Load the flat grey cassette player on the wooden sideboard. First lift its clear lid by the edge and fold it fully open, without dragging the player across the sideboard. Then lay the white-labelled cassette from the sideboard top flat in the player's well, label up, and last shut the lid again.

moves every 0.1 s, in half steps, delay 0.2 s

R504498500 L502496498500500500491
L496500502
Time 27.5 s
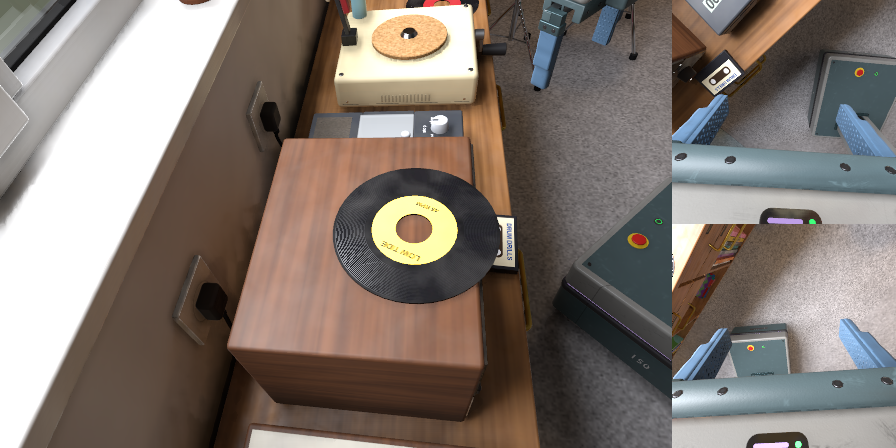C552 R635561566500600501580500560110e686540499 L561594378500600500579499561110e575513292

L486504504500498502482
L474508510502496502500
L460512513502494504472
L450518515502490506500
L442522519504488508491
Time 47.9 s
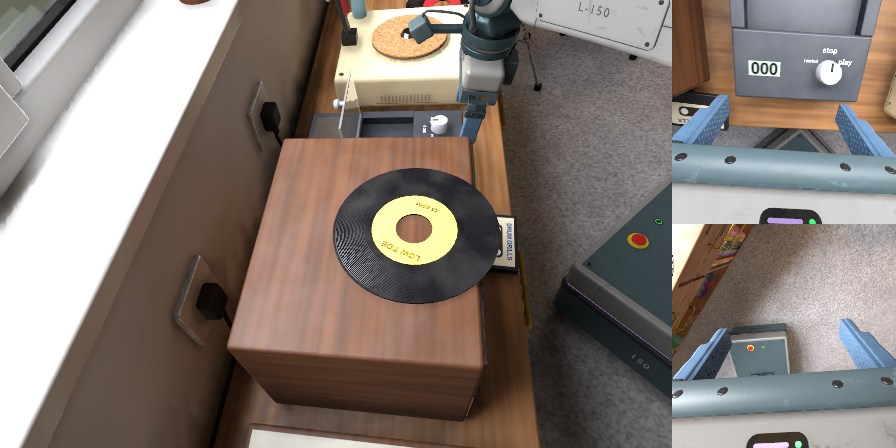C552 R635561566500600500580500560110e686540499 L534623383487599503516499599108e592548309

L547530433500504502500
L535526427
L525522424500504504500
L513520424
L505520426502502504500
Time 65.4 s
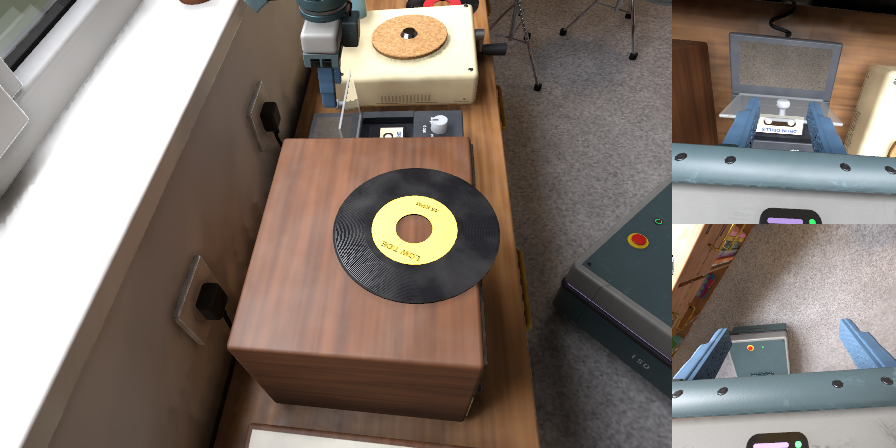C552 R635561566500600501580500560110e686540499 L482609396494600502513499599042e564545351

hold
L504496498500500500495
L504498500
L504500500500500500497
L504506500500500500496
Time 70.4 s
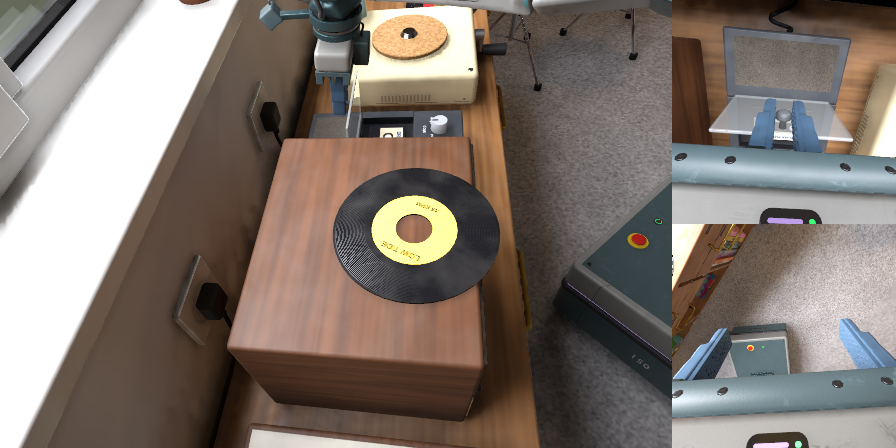C552 R635561566500600501580500560110e686540499 L485615396491600502513500599016e568548349

L516496498502500504500
L516496498500500504500
L518496498500500504500
L516496498500500506500
L516498498
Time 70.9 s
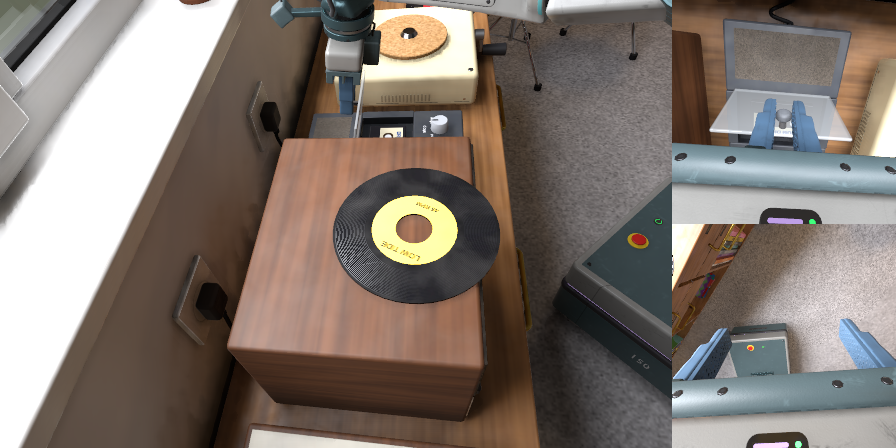C552 R635561566500600501580500560110e686540499 L488615395488599502513499599016e570549345

L516498498500500504500
L518498498500500504500
L518498498500500504500
L516500498502500504500
L516500498502500504500
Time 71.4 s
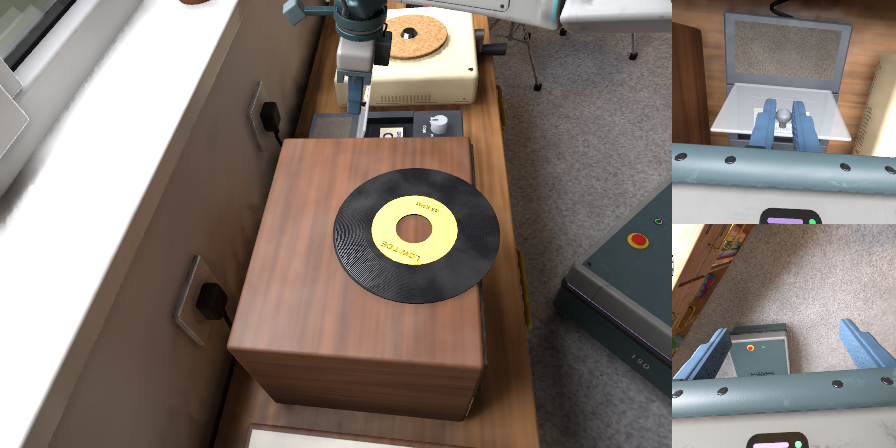C552 R635561566500600501580500560110e686540499 L491615395485599502513500599016e573550341

L516500498502500504500
L516500498500500504500
L516500498500500504500
L516502498500500504500
L516502498500500506500
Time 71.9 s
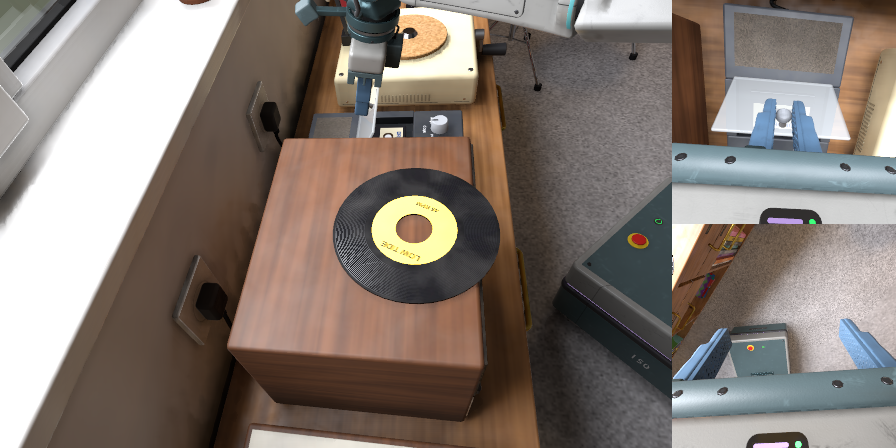C552 R635561566500600501580500560110e686540499 L494616395482598503513499599016e575551337

L516502498
L516502498500500504500
L514502498502500504500
L516502498502500504500
L516502498502500504500
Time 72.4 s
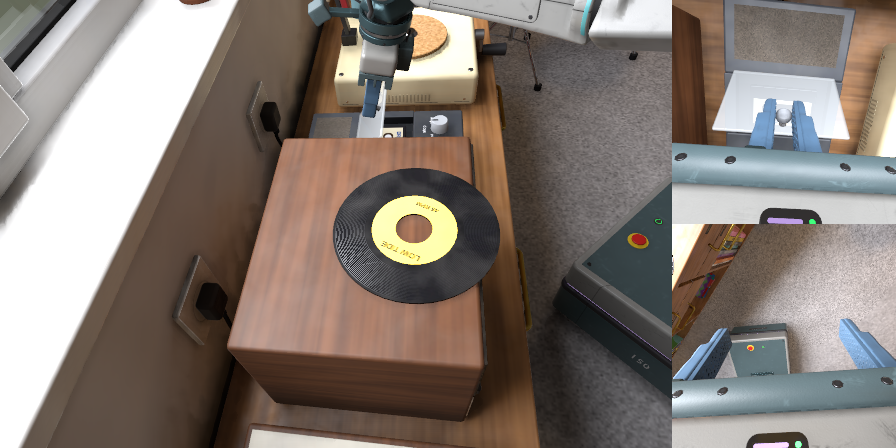C552 R635561566500600501580500560110e686540499 L496617394479598503513499599016e577552334

L516502498500500504500
L516504498500500504500
L516504498500500506500
L514504498
L514504498500500506500
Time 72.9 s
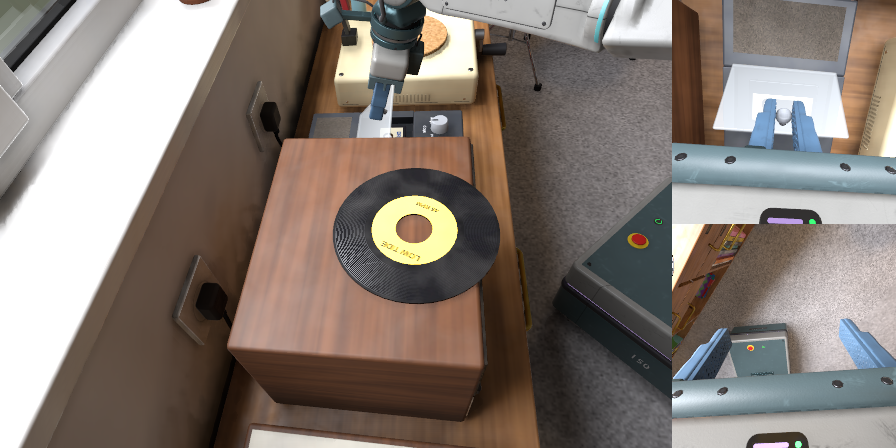C552 R635561566500600501580500560110e686540499 L499619394476597504513499599016e579553332

L514504498
L514504498500500504500
L514504498500500504500
L514506498500500504500
L514506498502500504500
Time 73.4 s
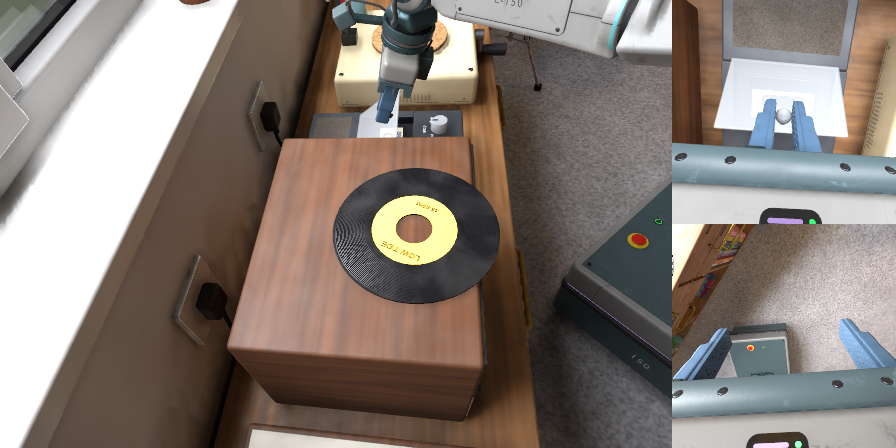C552 R635561566500600501580500560110e686540499 L501620394473596504513499599016e582554330

L514506498502500504500
L512506498500500504500
L512506498500500504500
L512506498500500504500
L512506498500500504500
